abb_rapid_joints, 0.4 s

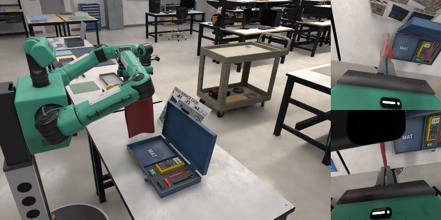R joints 109 6 -83 91 -71 98 -98, 489 93 379, 0 0 -100, 10 -100 0, 4. L joints 107 26 -87 86 -75 101 67, 612 99 381, -1 -1 -100, 8 -100 1, 4. Torso joints 681. Base. Camera 113 -1226 942, 38 80 -46, 91 -42 2
T_ROB_R: MoveAbsJ [108.9,6.0,-83.4,91.1,-71.3,98.0,-98.2], vmax, fine, tool0;
T_ROB_R: g_MoveTo 4.0;
T_ROB_L: MoveAbsJ [107.4,26.2,-86.8,86.2,-74.6,101.5,66.9], vmax, fine, tool0;
T_ROB_L: g_MoveTo 3.5;
Set_torso [680.7];
Set_base [0.0,0.0,0.0];

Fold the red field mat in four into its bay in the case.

T_ROB_R: MoveAbsJ [108.8,6.1,-83.3,91.1,-71.2,98.0,-98.2], vmax, fine, tool0;
T_ROB_R: g_MoveTo 2.0;
T_ROB_L: MoveAbsJ [107.4,26.2,-86.8,86.2,-74.5,101.6,66.9], vmax, fine, tool0;
T_ROB_L: g_MoveTo 2.4;
Set_base [0.1,-0.1,0.0];
